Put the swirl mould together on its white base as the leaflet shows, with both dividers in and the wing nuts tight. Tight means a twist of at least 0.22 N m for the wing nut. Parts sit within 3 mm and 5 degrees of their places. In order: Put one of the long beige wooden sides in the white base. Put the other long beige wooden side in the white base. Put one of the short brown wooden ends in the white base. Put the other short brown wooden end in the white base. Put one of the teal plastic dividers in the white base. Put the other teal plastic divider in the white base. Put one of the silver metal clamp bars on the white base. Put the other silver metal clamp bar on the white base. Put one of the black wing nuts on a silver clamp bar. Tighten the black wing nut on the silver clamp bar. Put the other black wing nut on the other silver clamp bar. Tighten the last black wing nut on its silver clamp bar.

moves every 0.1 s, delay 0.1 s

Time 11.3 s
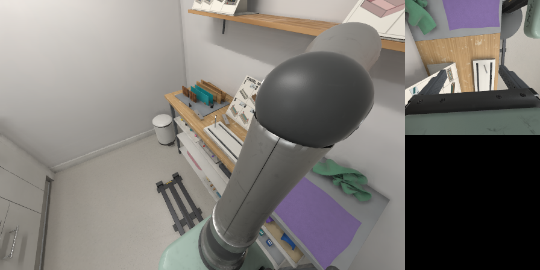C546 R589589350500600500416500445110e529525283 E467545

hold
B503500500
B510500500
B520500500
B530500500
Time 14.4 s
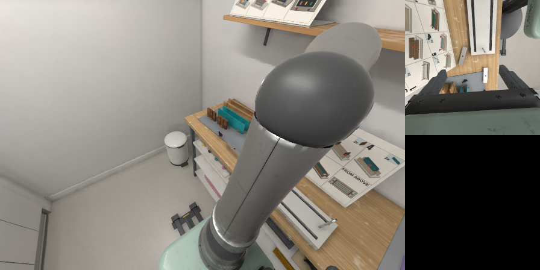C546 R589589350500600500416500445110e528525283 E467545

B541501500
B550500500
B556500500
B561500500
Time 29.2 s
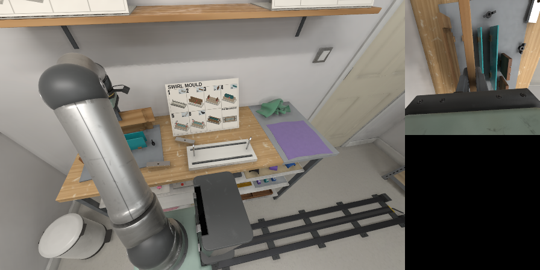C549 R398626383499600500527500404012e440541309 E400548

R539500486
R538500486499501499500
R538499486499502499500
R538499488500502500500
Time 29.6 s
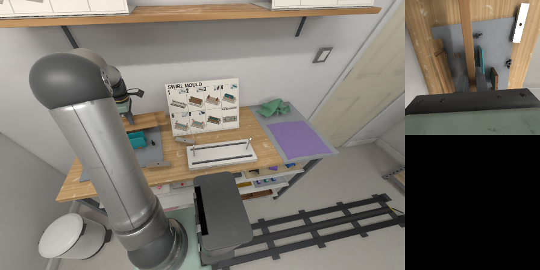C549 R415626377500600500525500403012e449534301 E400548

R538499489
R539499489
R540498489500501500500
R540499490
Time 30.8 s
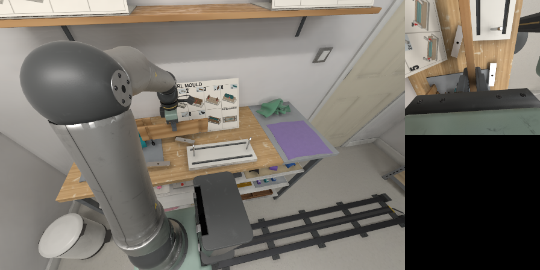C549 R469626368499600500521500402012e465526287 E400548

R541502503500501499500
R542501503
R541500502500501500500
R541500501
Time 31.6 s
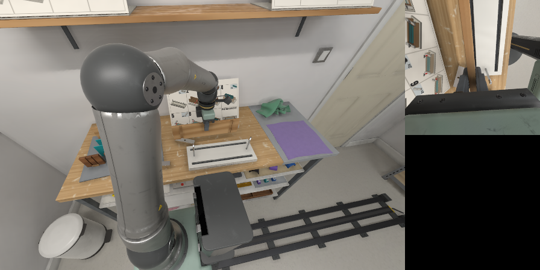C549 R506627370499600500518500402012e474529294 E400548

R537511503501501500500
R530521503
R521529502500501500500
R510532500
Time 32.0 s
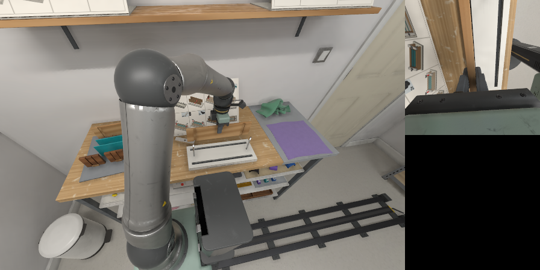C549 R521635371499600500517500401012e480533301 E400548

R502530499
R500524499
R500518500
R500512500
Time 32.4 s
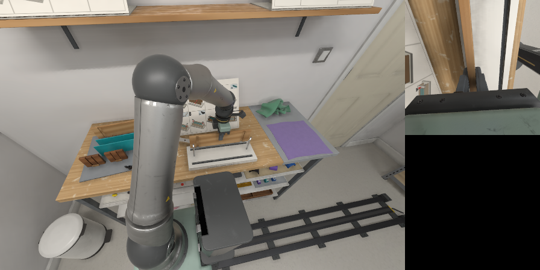C549 R523647371499600500516500401012e482537307 E400548

R499507500
R500503500
hold
hold
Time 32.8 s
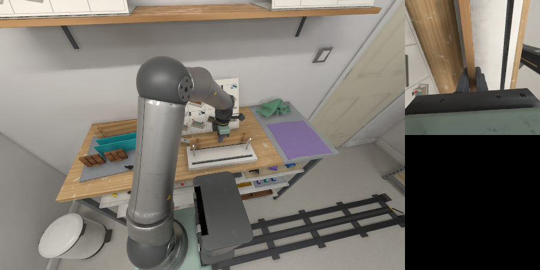C549 R523650371499600500516500401012e483538309 E400548

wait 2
R500500500
R500501501500500499500
hold
R499501500
R500502500
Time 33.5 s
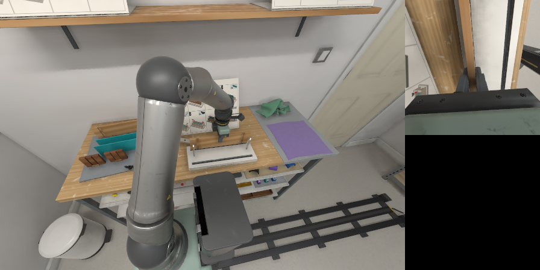C549 R523651371500600500516500401012e483538310 E400548

R500502500
R500501500
R500501499
R500502500
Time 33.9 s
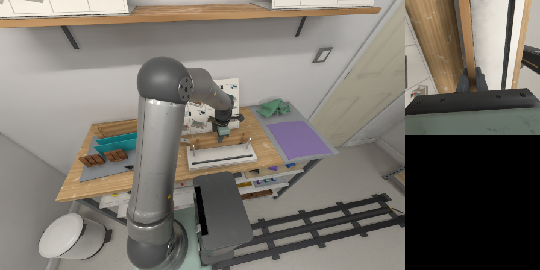C549 R523652371500600500516500401012e483538310 E400548

hold
R500500500
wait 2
R500500500
R500501500
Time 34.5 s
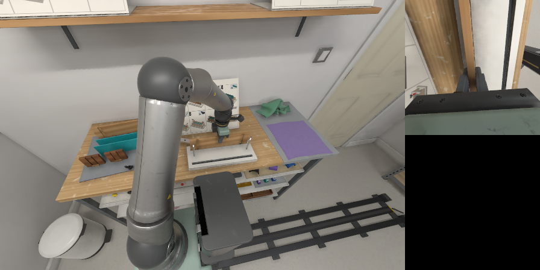C549 R523652371500600500516500401012e483539311 E400548

R500503500
R500504500
R500504500
R501505500
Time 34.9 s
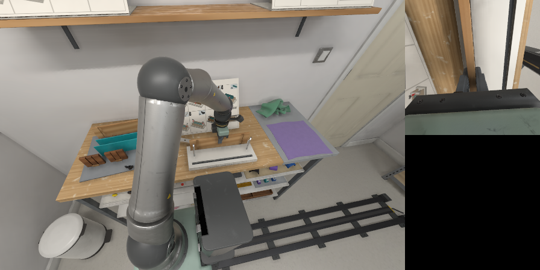C549 R522653371501600500516500401012e483539311 E400548

R501506500
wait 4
R501505500500500501500
R501504501
R501502500
R501501500
R501500500500500502500
R500499500
R500499500
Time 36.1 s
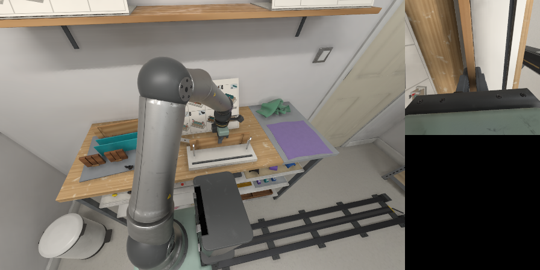C549 R522653371500600500517500401012e483539311 E400548

R500499500
hold
hold
hold
R500500500
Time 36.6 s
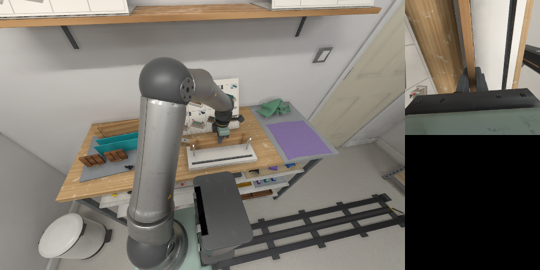C549 R522653371499600500516500401012e484539311 E400548

R500501500
R500501500
R500501500
R500501500
R500501500
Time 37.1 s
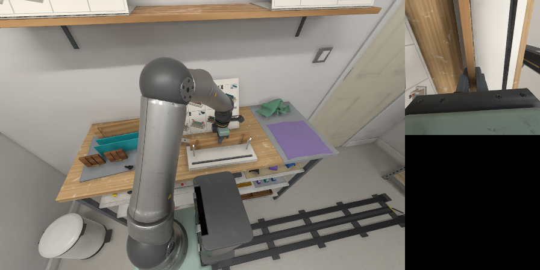C549 R522653371499600500516500401012e484539311 E400548

hold
hold
R500500500
R500501500
hold
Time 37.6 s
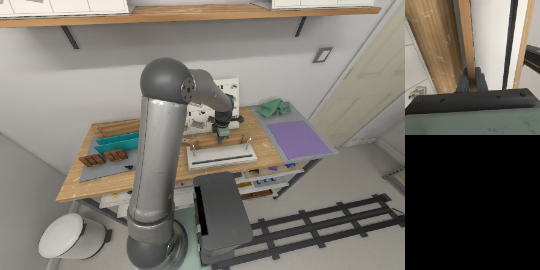C549 R522654371499600500516500401012e484539311 E400548

R500502500
R500502500
R500503500
hold
R500504500
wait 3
R500502500
R500499500
hold
R500500500500500500524
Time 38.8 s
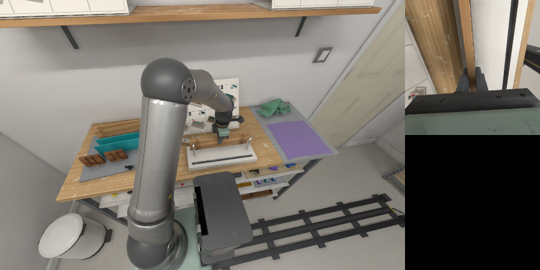C549 R522654371499600500516500401012e484539311 E400548

R500500500
hold
hold
hold
hold
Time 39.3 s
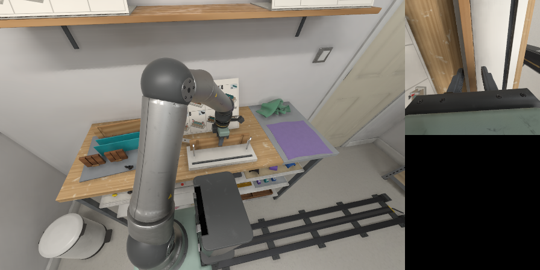C549 R522654371498600500516500401036e484539311 E400548

R500496500
R500491500
R500484500
R500477500
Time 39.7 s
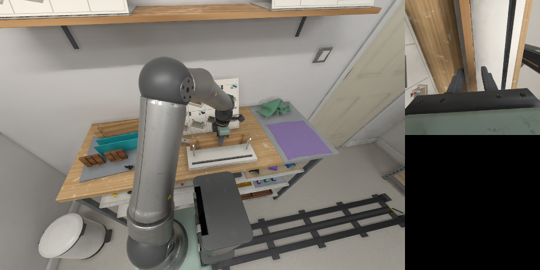C549 R522651371498600500516500401036e484539310 E400548

R500468500500500499500
R498462501
R487462500
R475468500
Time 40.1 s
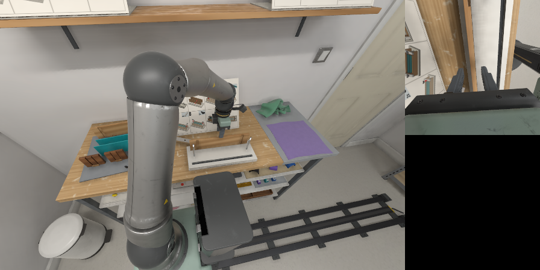C549 R521636371499600500516500401036e481534304 E400548

R463482499500499500500
R455495499
R451500499500499500500
R450500499500499500500
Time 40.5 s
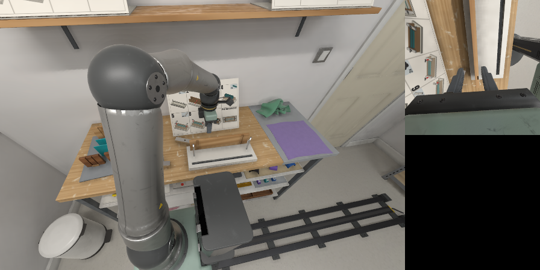C549 R507629371500600500517500402036e475530296 E400548

R450500498500499500500
R450499498499499500500
R450499499499499500500
R451499500500499500500
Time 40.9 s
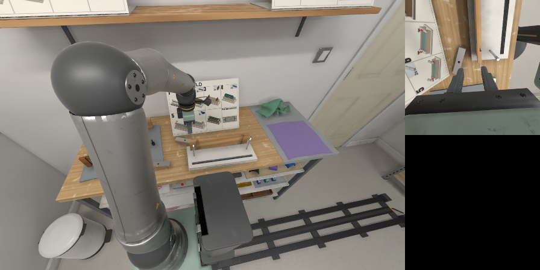C549 R484629370500600500519500402036e468528291 E400548

R451499501500498501500
R452499502
R451499505500499500500
R451499509
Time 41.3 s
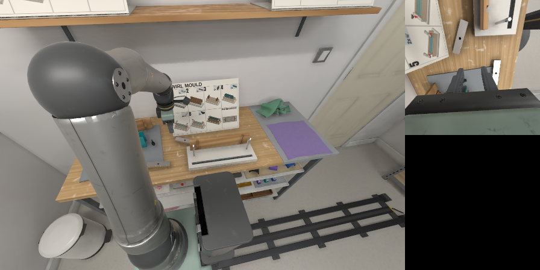C549 R459629370500600500521500402036e463528290 E400548

R451500512500499500500
R451502513500498501500e489507516
R452502515
R454502518
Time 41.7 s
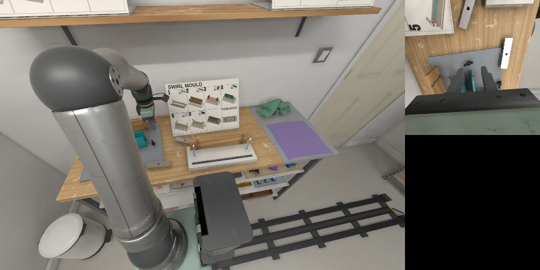C549 R440629374500600500523500403036e458530295 E400548

R454502519500499500500
R456502519500498500500
R456501521
R456501521501499500500
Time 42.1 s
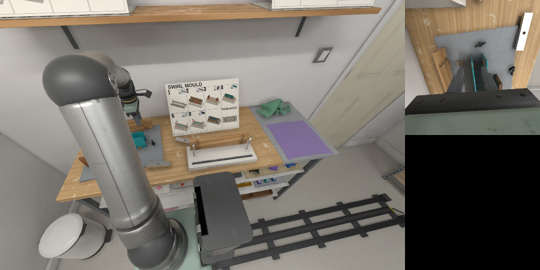C549 R417630383500600499525499403036e449536305 E400548

R455500520
R455500520500499501500
R455502520500498501500
R457506520
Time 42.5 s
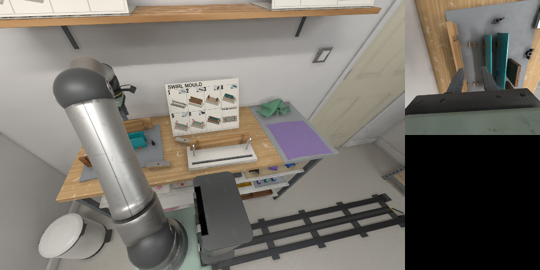C549 R397630392500600499526500403036e439545314 E400548

R464520516501499500500
R475534512
R488540506
R497539502
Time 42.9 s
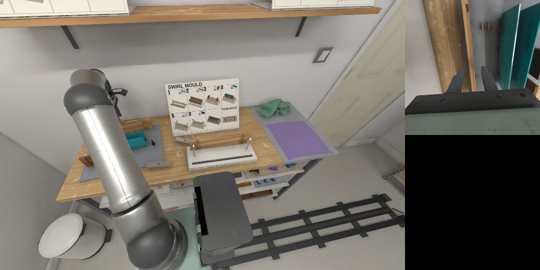C549 R383640399500600500527500404036e429558323 E400548

R500533500
R499525500
R499517500
R500511499
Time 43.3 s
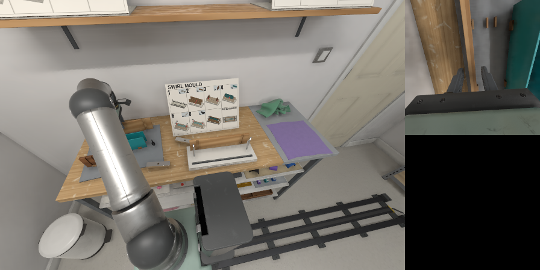C549 R382654399500600500527500404036e427563326 E400548

R501506500
hold
hold
hold
R500499500500500500464
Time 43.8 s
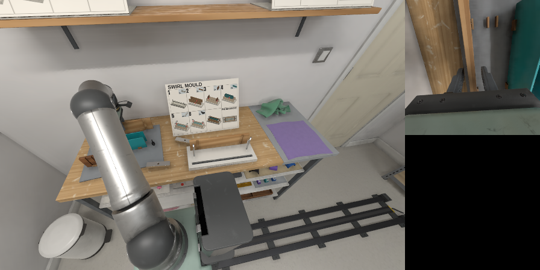C549 R382656399500600500527500404036e426564327 E400548

hold
R500500500
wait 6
R499499500
R499498500
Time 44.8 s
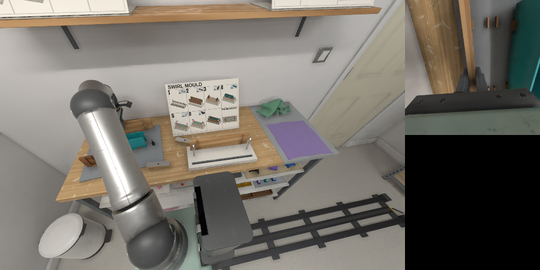C549 R382656399500600500527501404012e426564327 E400548

R500497499
R501495499
R500494500
R500494500
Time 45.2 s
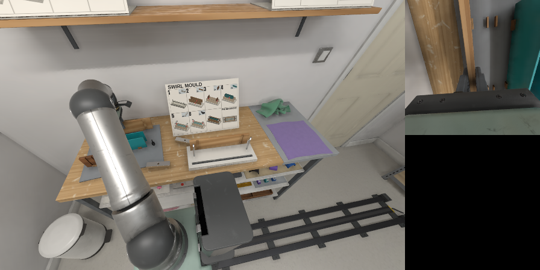C549 R382655399500600501528501404012e427563326 E400548

R500494500
R500494499
R500495500
R500497500
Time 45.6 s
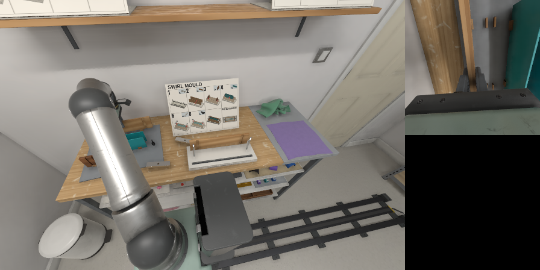C549 R382652398500600500527500404012e427563326 E400548

hold
R500499500
hold
hold
R500495500
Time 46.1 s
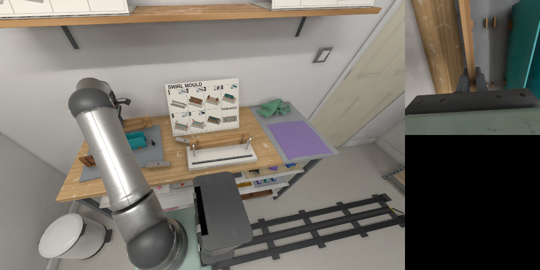C549 R382652399500600500527500404012e427563326 E400548

R500489500
R500480501
R500472501
R500463500
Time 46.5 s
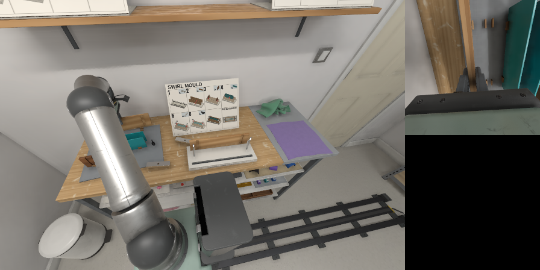C549 R382647399500600500527500404012e427561325 E400548

R502458498500501500500
R513457489500507500500
R527462479499514500500
R539472470499520500500
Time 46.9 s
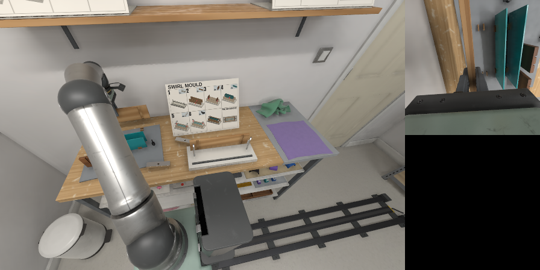C549 R386628395500600500520501402012e431554320 E400548

R545483466500524500500
R546491469500527500500
R545495474499528500500
R541498479499528499500
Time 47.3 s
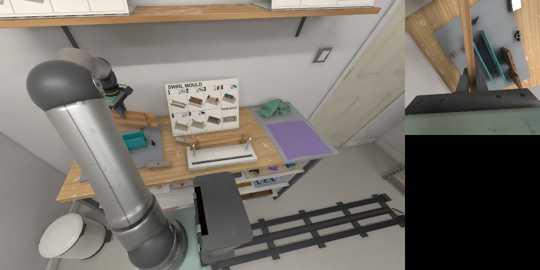C549 R406621382499600501481501402012e441538305 E400548

R539498482499527499500
R538498485499527500500
R539499487500528500500
R539498486500528499500
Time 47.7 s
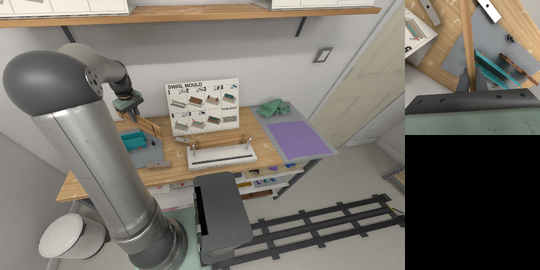C549 R424620374499600500442500419012e449531294 E400548

R539498486500527500500
R539499485500527500500
R540500485499527500500
R539500487499527500500
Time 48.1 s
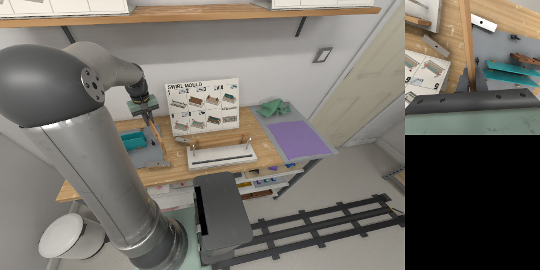C549 R439620369499600501416500446012e455527286 E400548

R539499488500527499500
R540498487500527499500
R541499486500528500500
R542500488500528500500
